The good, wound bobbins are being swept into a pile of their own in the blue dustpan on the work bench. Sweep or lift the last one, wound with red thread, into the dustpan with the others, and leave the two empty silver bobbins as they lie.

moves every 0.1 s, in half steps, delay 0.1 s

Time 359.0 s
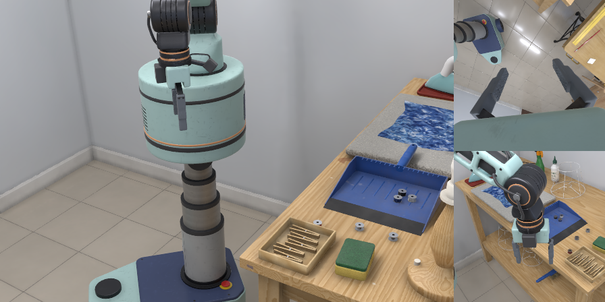C528 R470632536500600500522500402080e473525619

hold
R508504499500496500500
R522508499500492500495
R546518494500486500500
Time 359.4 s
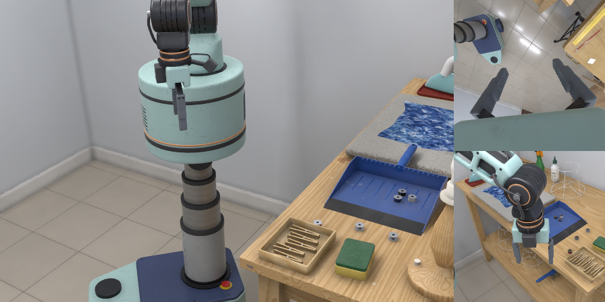C528 R471632536500600500522500403076e474525618

R573530490500480500492
R595540485500476500500
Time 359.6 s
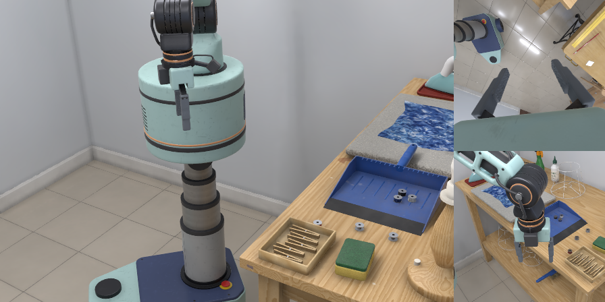C528 R473633536500600500525500403075e474526618

R611550483500474500491
R619554484500472500500
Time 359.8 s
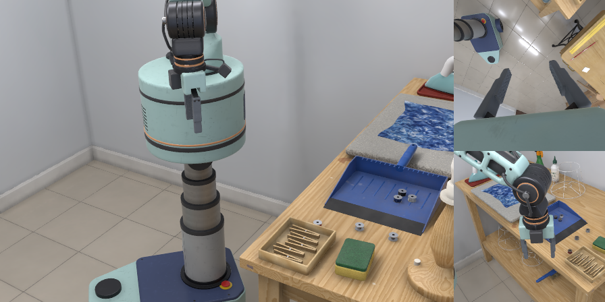C528 R482637535500600501532501405063e478528615

R625560485500470500491
R627560485500468500500
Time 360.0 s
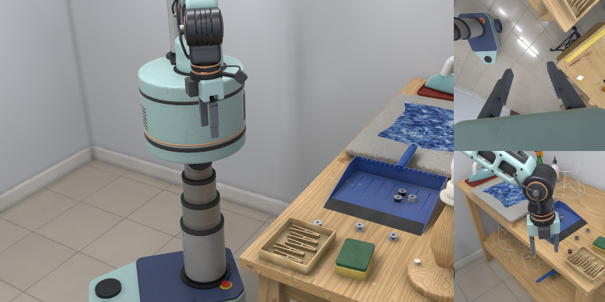C528 R489640534500600501538501407058e480530613

R627562483500466500492
R627564485500466500500
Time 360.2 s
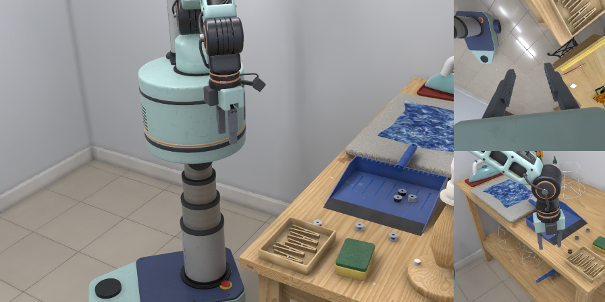C528 R501646532499600501548501412044e487535609

R625568483500466498495
R625572485498468498500
